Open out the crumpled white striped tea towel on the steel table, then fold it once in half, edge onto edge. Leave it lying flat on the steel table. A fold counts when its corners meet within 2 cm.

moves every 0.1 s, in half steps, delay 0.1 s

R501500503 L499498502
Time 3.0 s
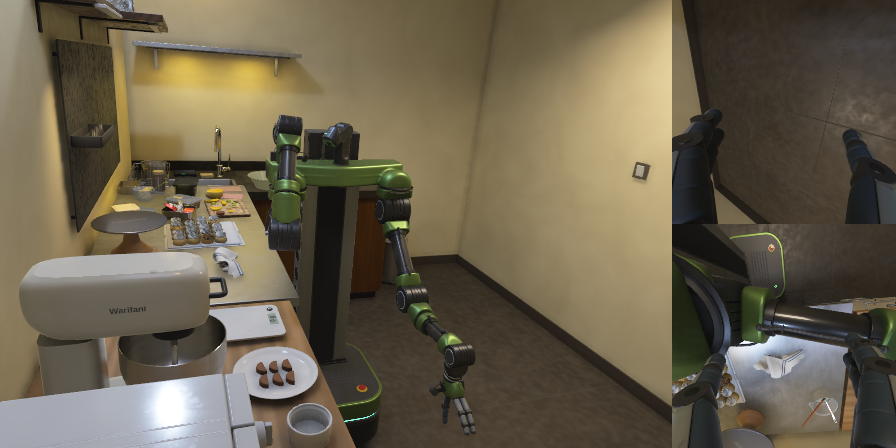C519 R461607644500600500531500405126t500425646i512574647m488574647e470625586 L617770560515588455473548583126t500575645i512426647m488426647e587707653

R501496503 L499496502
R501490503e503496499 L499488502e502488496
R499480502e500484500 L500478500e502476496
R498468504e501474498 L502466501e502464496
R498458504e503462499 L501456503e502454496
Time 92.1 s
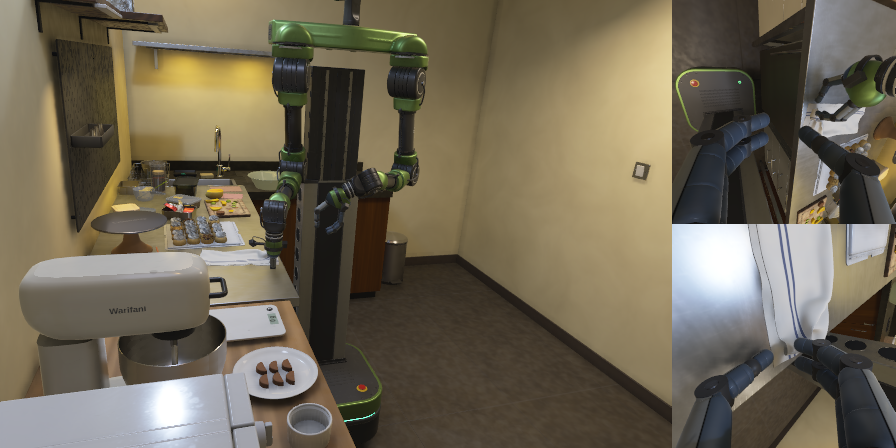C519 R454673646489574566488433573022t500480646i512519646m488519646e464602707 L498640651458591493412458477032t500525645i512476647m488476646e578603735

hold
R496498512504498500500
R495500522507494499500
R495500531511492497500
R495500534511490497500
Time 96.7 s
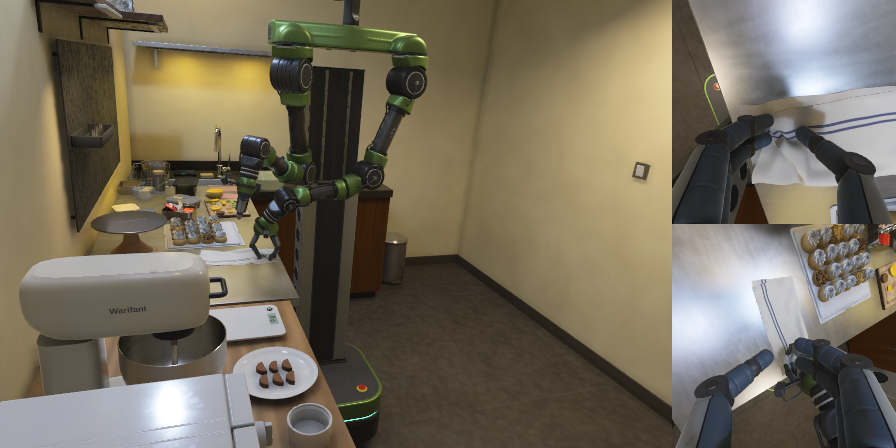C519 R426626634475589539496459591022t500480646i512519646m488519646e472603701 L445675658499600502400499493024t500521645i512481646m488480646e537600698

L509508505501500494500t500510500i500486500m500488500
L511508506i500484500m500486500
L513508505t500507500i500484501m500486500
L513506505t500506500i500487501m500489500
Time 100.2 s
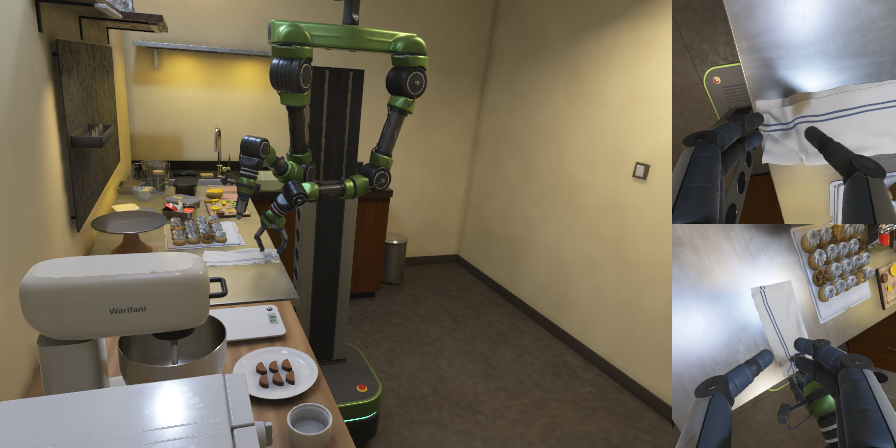C519 R426626634475589539496459591022t500480646i512519646m488519646e472603701 L452668659496600506401497490044t500531646i512470647m488470647e546603702

L530512516
hold
hold
hold
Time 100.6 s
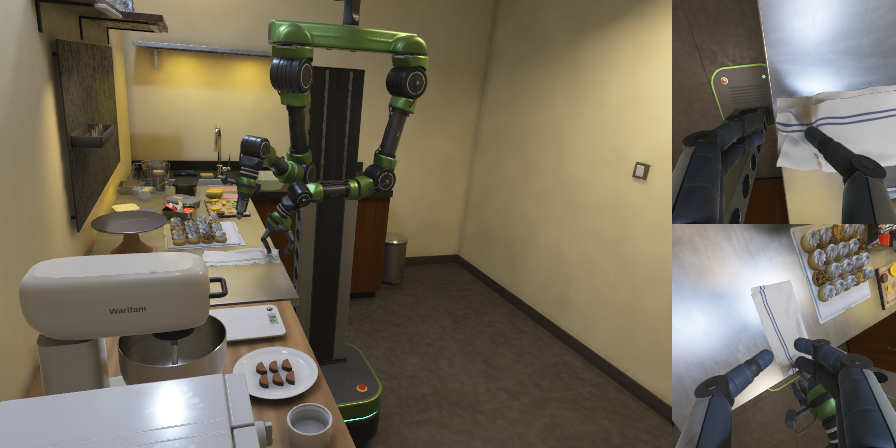C519 R427626634475589539496459591022t500480646i512519646m488519646e472603701 L456670661499600503401499487044t500531646i512470647m488470647e549604704

R491518509496494495500 L510498503500500509500
R480540516494488490500 L520496504500498518500
R467564528491480484500 L533494506500498530500
R459580535488476480500 L541492508498496538500
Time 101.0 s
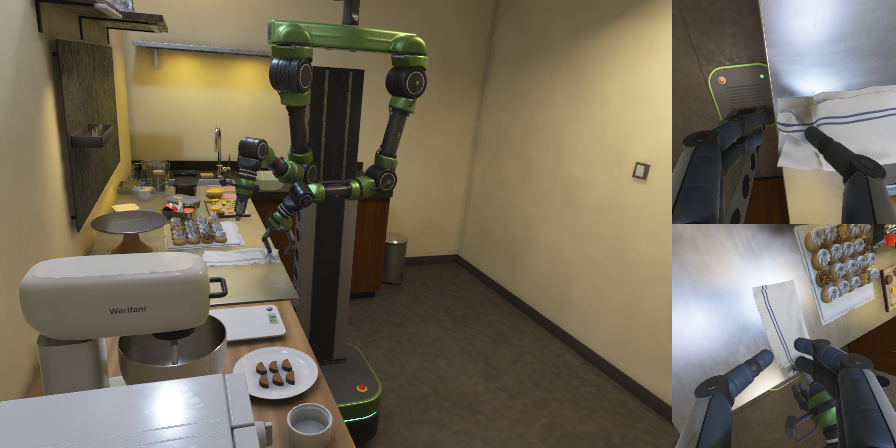C519 R424630635477590536491461592022t500480646i512519646m488519646e476602702 L458670661493600503401493487045t500531646i512470647m488470647e555605706

R453588541485474478500 L541494508498496542500
R451594544482474479500 L536496508496496541500
R450596546479474480500 L531500505497498539500
R449598550479476480500 L528504506496498537500
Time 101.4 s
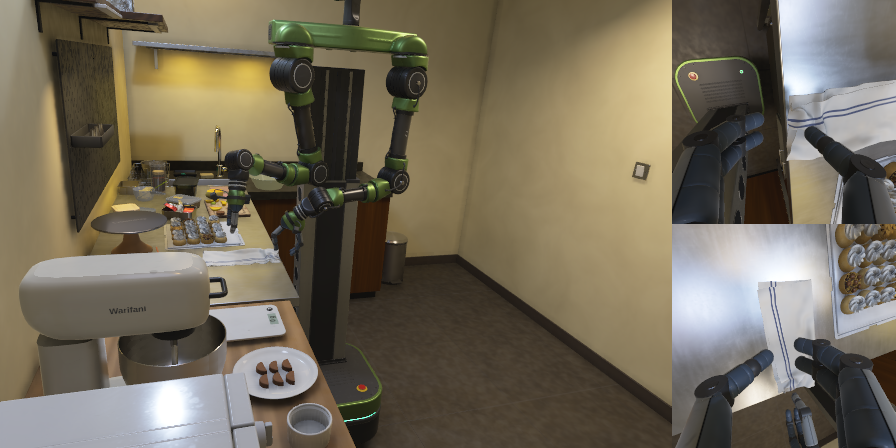C519 R416646642485596525472472592022t500480646i512519646m488519646e486601697 L464669663469595502406470485045t500531646i512470647m488470647e568606714

R448598551479476480500 L526506503497498535500
R450594551479476480500 L525506504498496533500
R458584545482478483500 L520506504497496530500
R464568537484484487500 L518504505497498526500
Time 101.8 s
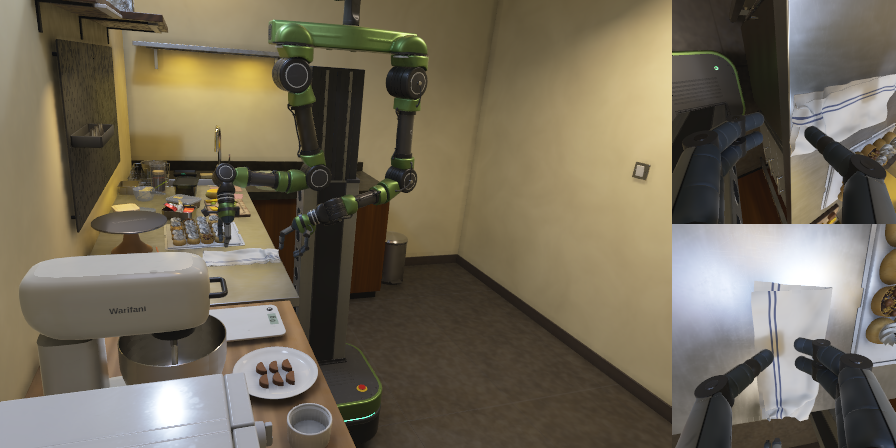C519 R408663650495599511457488589022t500480646i512519646m488519646e484603685 L468669663450587500414451484045t500531646i512470647m488470647e574606720

R478542524490490493500 L510502503498498517500
hold
L502500501
hold
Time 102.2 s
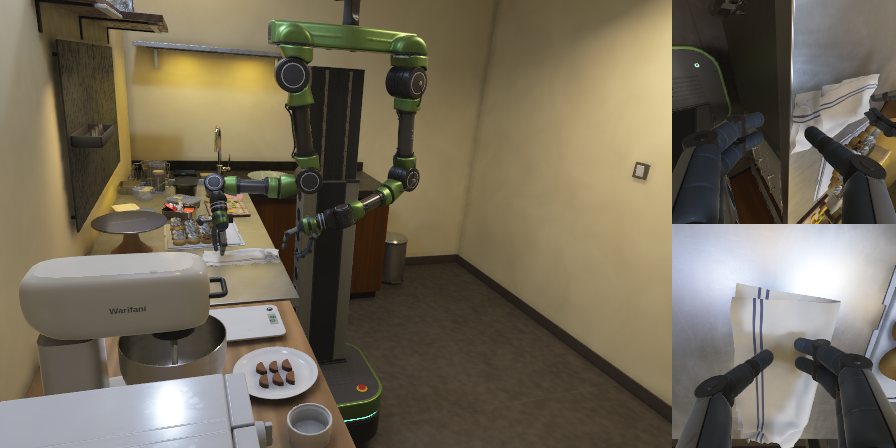C519 R404670653499600505451495587022t500480646i512519646m488519646e480604682 L469670663442582499419443484045t500531646i512470647m488470647e576605722

hold
R496508498498498499500
R490518497494498499500
R488526498492498498500
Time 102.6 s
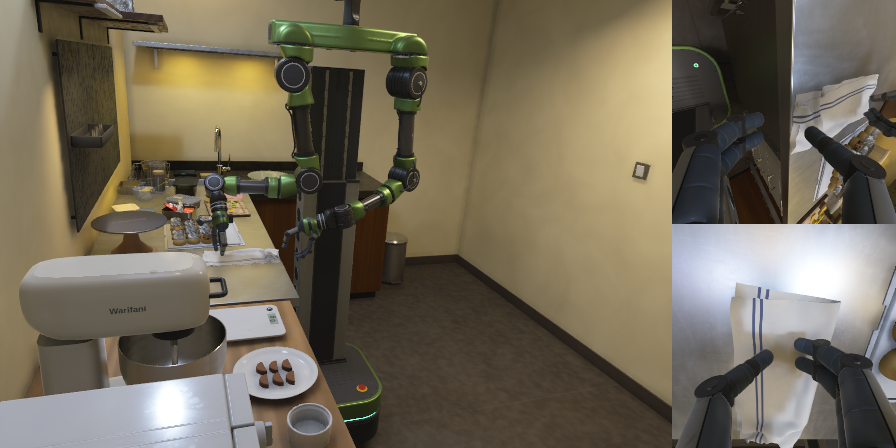C519 R404671653499600504451496587022t500480646i512519646m488519646e479604682 L470670663442582499419443484045t500531646i512470647m488470647e576605722

R488528498494498499500
R494524499
R496518500
hold
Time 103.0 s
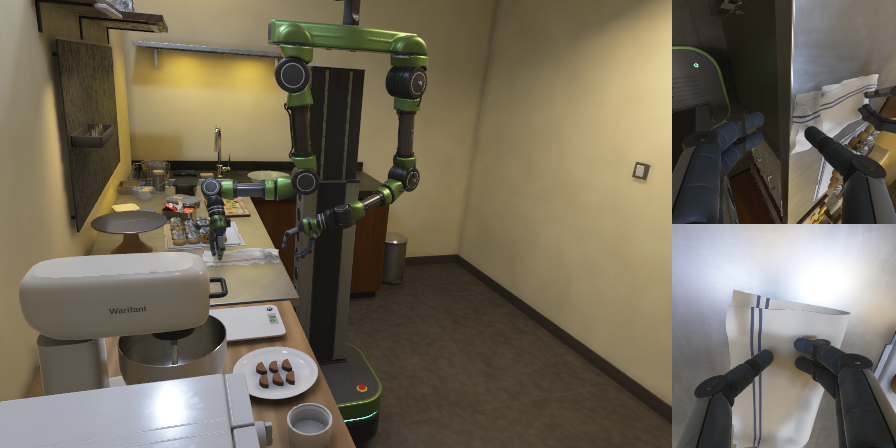C519 R402675652500600501450499586022t500480646i512519646m488519646e477605682 L469670663443582499419443484045t500531646i512470647m488470647e576605722

R496504500
R489504499
R482502495500500500500
R478502495
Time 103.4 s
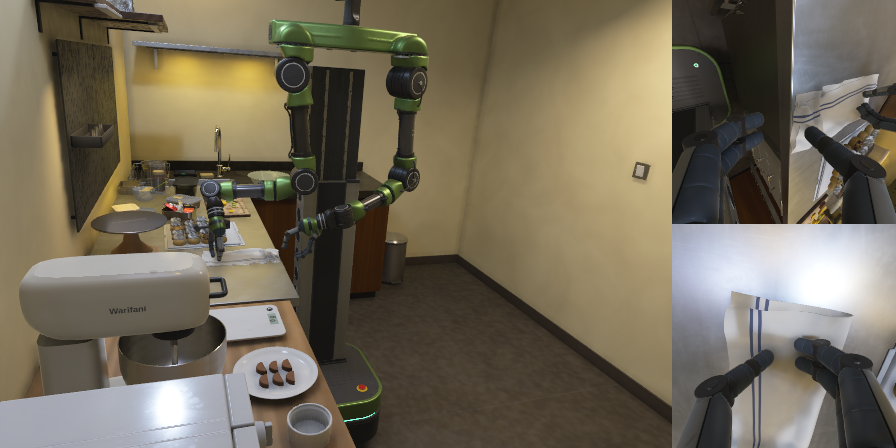C519 R400676652500600501449499586022t500480645i512519646m488519646e475605681 L470670663442582499419443484045t500531646i512470647m488470647e576605722

R476502494t500499500
R476502494
R480502494
R486502497
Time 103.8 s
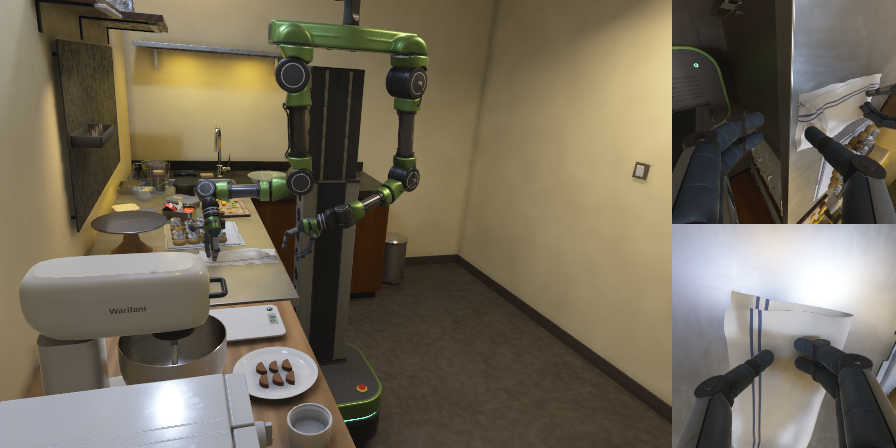C519 R396676651500600501449499586022t500480645i512519646m488519646e471606681 L469670663442582499419443484045t500531646i512470647m488470647e576605722

R492498498
R497490501t500499501
R500478500
R502466501504500500500
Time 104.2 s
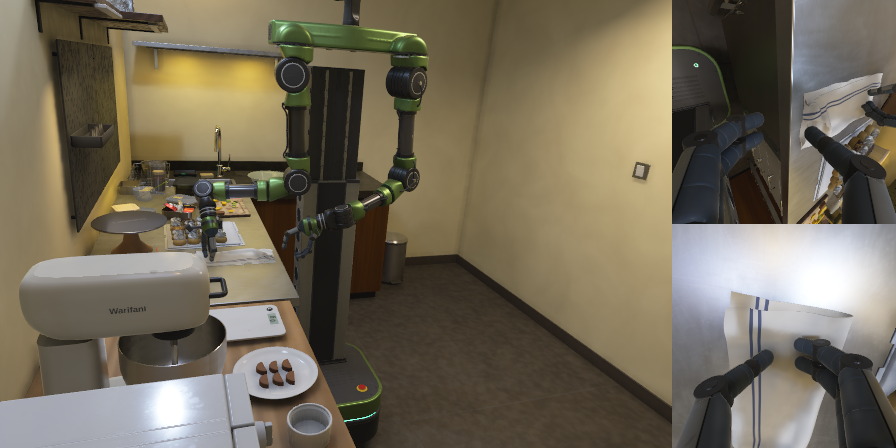C519 R395675650500600501449499586022t500479646i512519646m488519646e470606680 L469670663442582499419443484045t500531646i512470647m488470647e576605722

R502460501506500501500
R502470501
hold
R502494501t500501499
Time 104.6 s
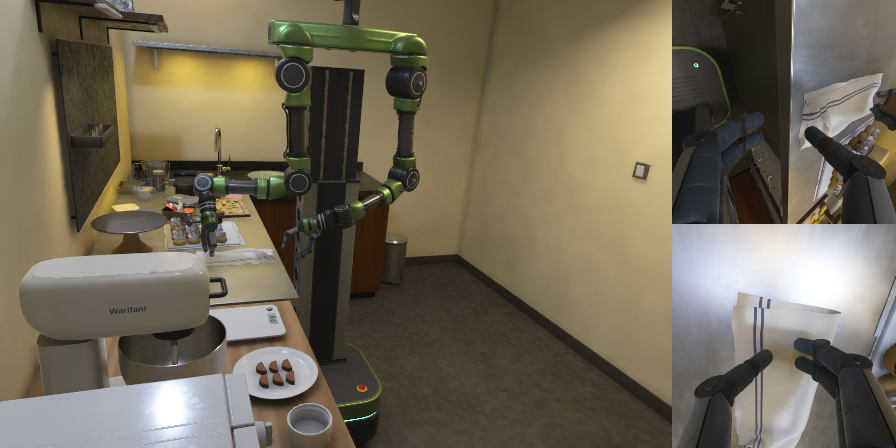C519 R395669650499600503449497586023t500479646i512519646m488519646e471606681 L469670663442582499419443484045t500531646i512470647m488470647e576605722

hold
hold
R502474492505502503500t500495500i500504500m500505500 L511472497500500496500t500504500i500496500m500496500
R505448482511506506500t500488500i500511500m500512500 L522444493500500491500t500508500i500492500m500492500
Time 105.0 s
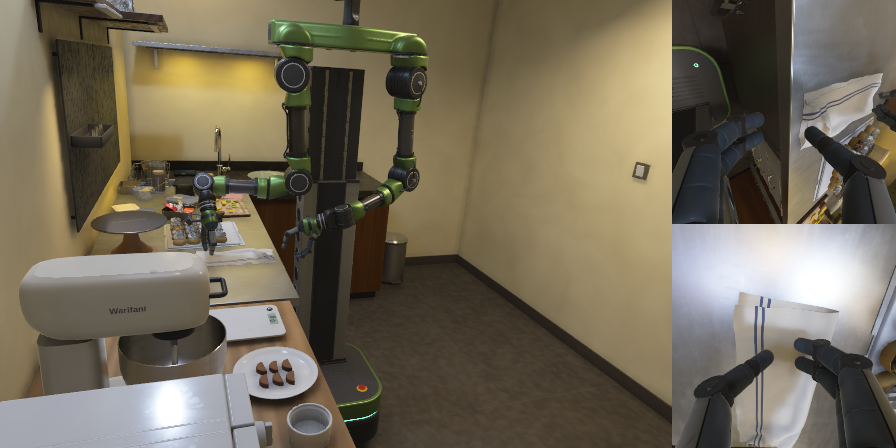C519 R395669650499600504449497586022t500480645i512519646m488519646e471606681 L469670663443582499419443484045t500532646i512470647m488470647e576605722

R505426473513508509500 L531422489502502488500
R509422471513508509500 L532420490502502488500
R508422472513508509500 L532420490502500488500
R508426472511506508500 L530424491502500488500
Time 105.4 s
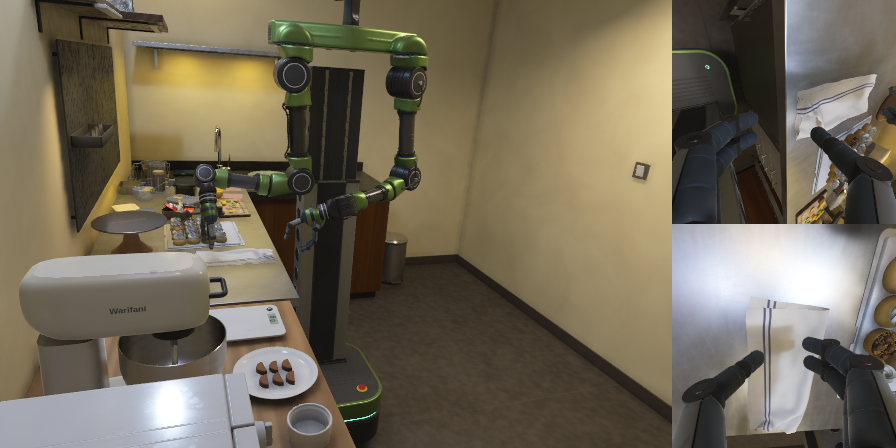C519 R396657646495599511454487588044t500469645i512529646m488530647e472605683 L474658662448585500416449484059t500539646i512463647m488462647e578605725

R503448481509504505500 L522446493
hold
R500492500502502501500 L504492500
hold
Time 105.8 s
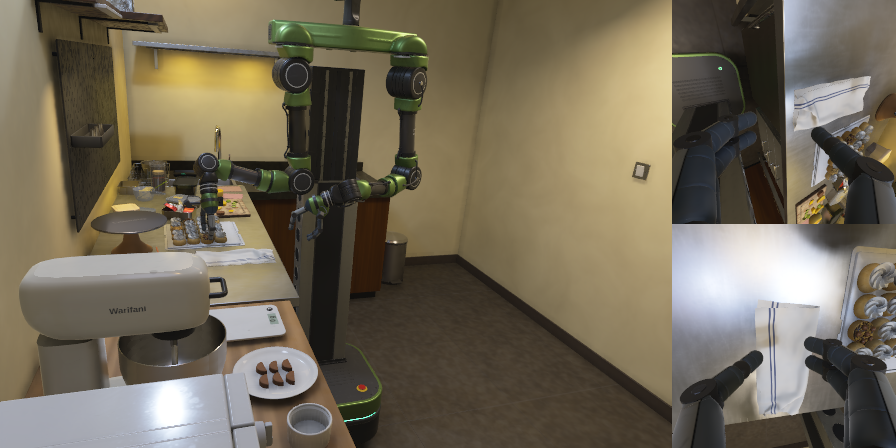C519 R396649643492598517456481588045t500468645i512530646m488531647e471606683 L478649660452588501413453484060t500539646i512462647m488462647e578605726

hold
R518506514506502497500
R537514529515506492500
R560522545524510488500
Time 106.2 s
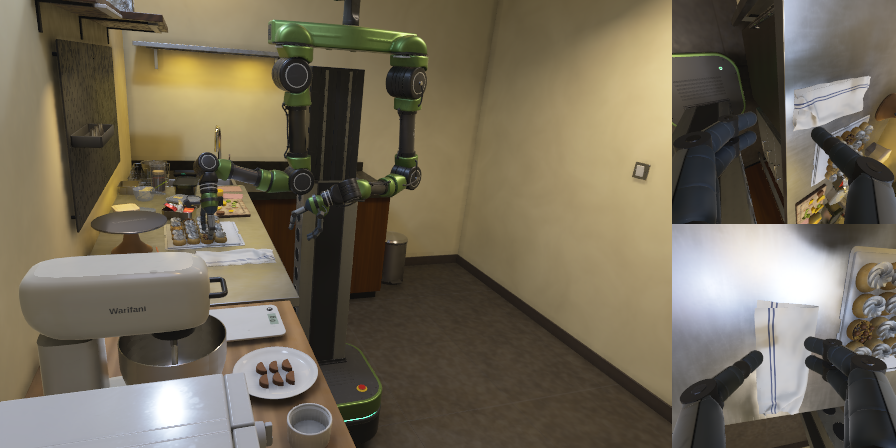C519 R398650644493598519457480588045t500468645i512530646m488531647e472605684 L478649660452588501413453484060t500539646i512462647m488462647e578605726

R575528556532514487500
R580530563534516487500
R583532565535516485500
R583532565535516485500
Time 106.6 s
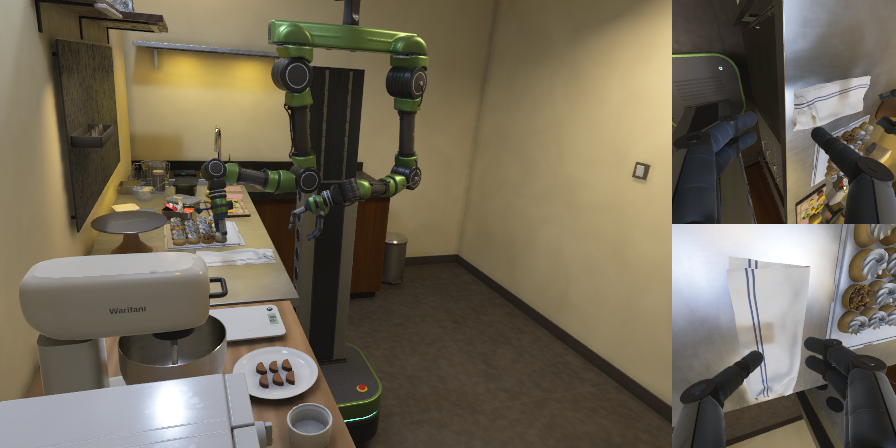C519 R410654654503593536462467587045t500468645i512530646m488531647e480604688 L478649660452588501413453484060t500539646i512462647m488462647e578605726

R583534565536514483500
R582540562536514483500
R579544560534512482500
R568544550527510483500
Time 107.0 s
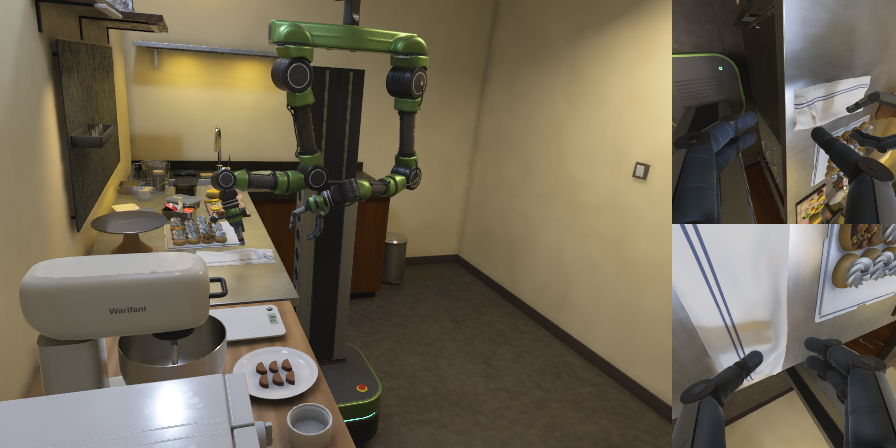C519 R425660665515583554465453581045t500468645i512530646m488531647e485602693 L478649660452588501413453484060t500539646i512462647m488462647e578605726

R555542541522506485500
R538538527514502487500
R522534519510500490500
R512528511505500491500
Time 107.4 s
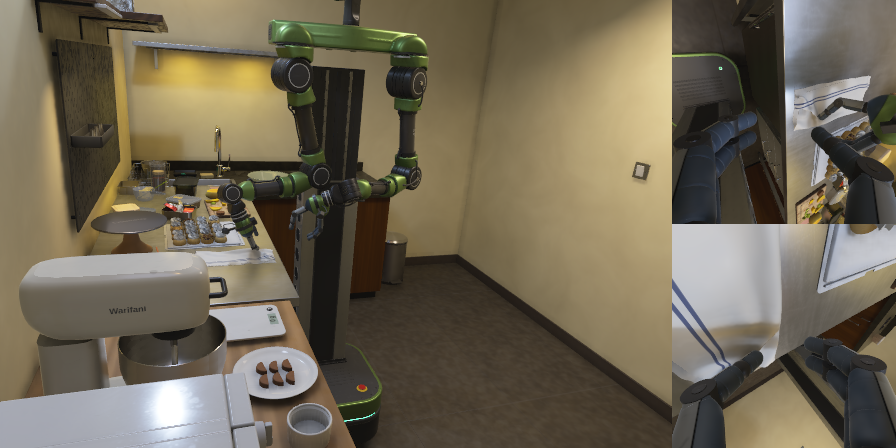C519 R434668672524573564463446576045t500468645i512530646m488531647e486602694 L478649660452588501413453484060t500539646i512462647m488462647e578605726

R509524509
R508518506
R506512506
hold
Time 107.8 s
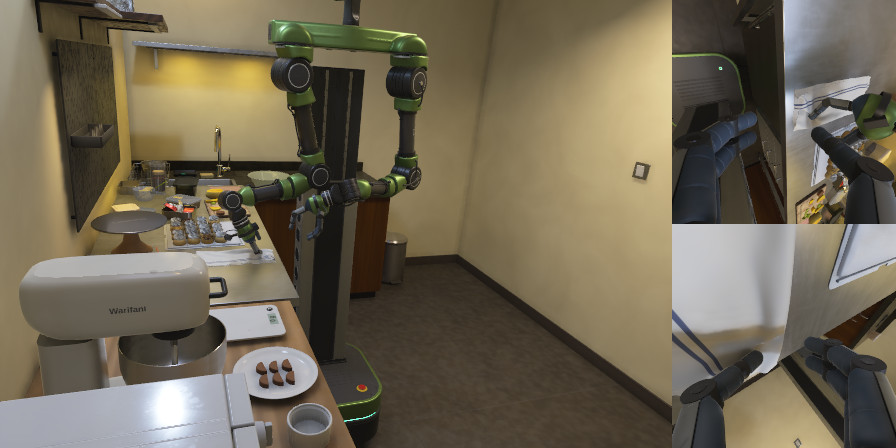C519 R436672673527571565462446575045t500468645i512530646m488531647e486602693 L478649660452588501413453484060t500539646i512462647m488462647e578605726

hold
Rt500499501
R501498503
R501492503
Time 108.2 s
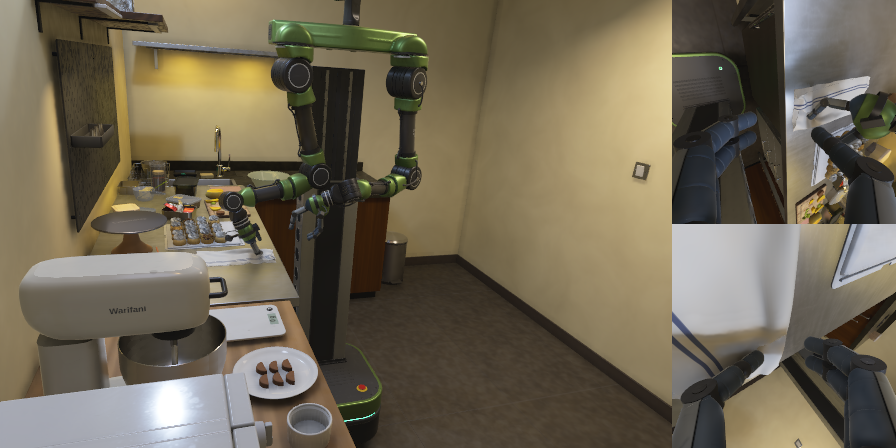C519 R436672673526572565462446575044t500469645i512530646m488531647e486602693 L478649660452588501413453484060t500539646i512462647m488462647e578605726

R500482500501500503500
R492462494497500510500t500499500
R482444483491502518500
R467428469484502526500
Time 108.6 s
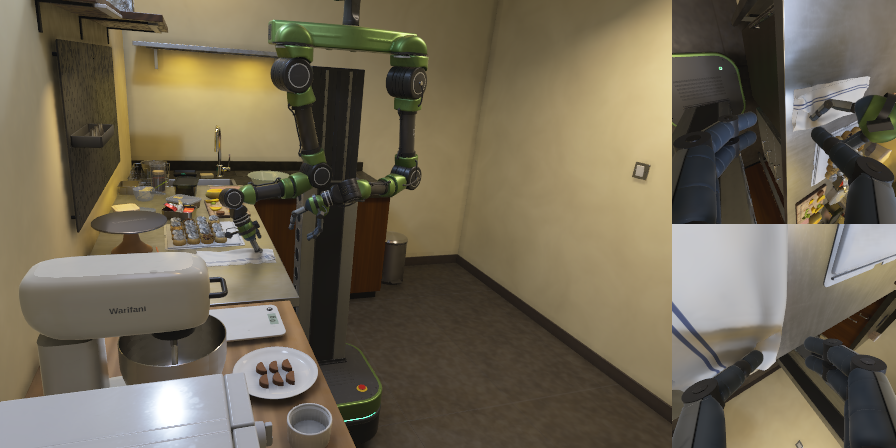C519 R435667672523574563465446576045t500468646i512530646m488531647e488601695 L478649660452588501413453484060t500539646i512462647m488462647e578605726

R454422455481500531500
R441424446479498534500
R435432440478496533500
R436444445479496530500
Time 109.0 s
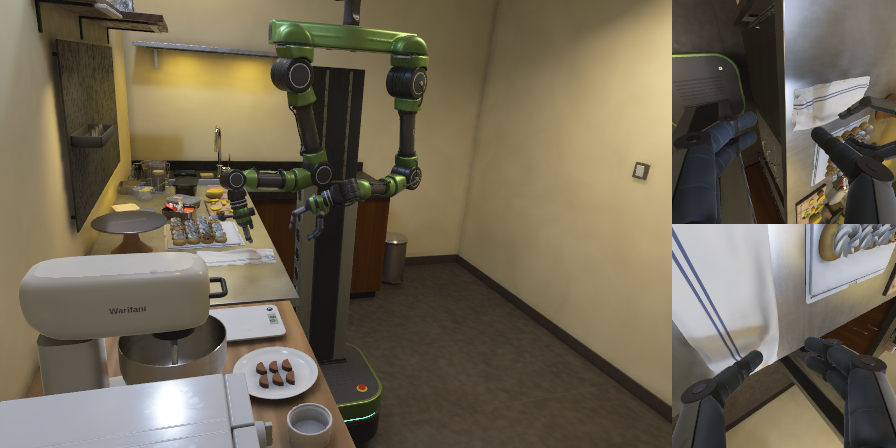C519 R425654663508584554474450582045t500468646i512530646m488531647e487601696 L478649660452588501413453484060t500539646i512462647m488462647e578605726

R448458454483496523500
R467474473490496515500
R484488487
hold
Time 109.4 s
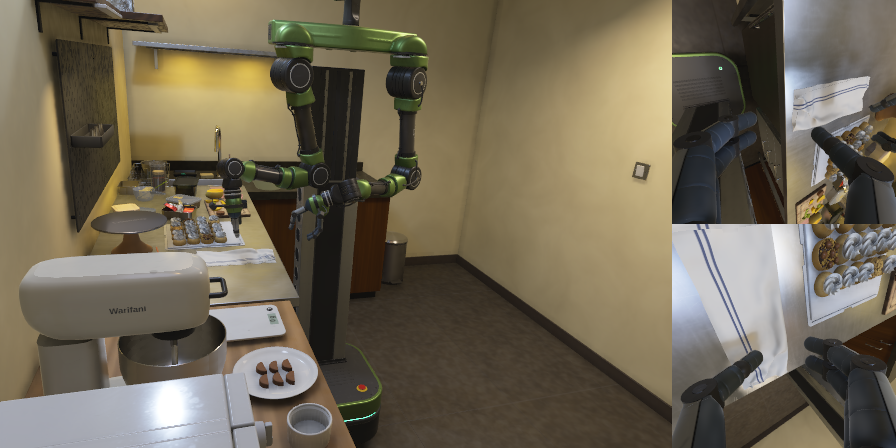C519 R418649657497588547477453586045t500468646i512530646m488531647e485602695 L478649660452588501413453484060t500539646i512462647m488462647e578605726

hold
hold
hold
hold
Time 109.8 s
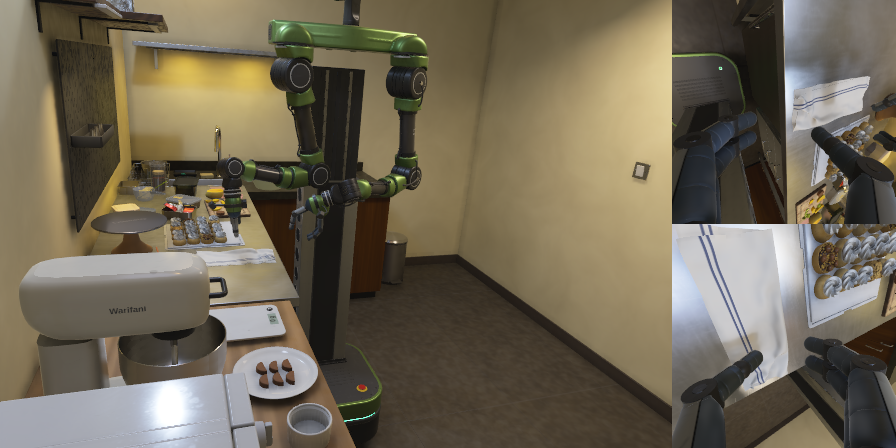C519 R418649657497588547477453586045t500468646i512530646m488531647e485602695 L478649660452588501413453484060t500539646i512462647m488462647e578605726

hold
hold
hold
hold
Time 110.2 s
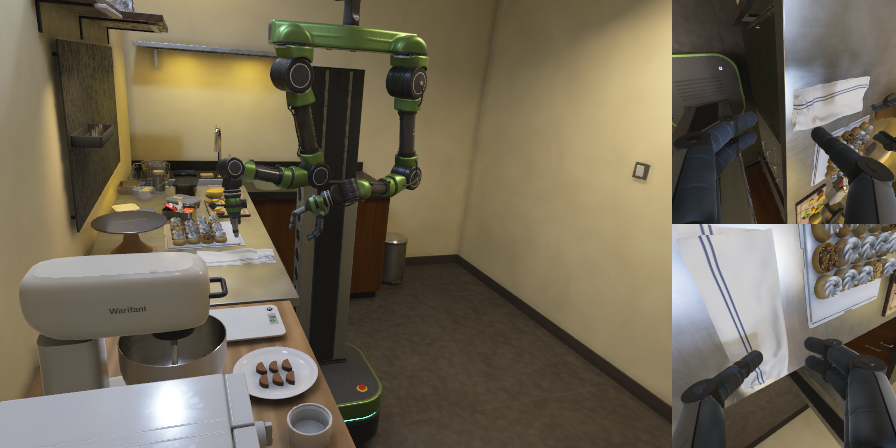C519 R418649657497588547477453586045t500468646i512530646m488531647e485602695 L478649660452588501413453484060t500539646i512462647m488462647e578605726

done
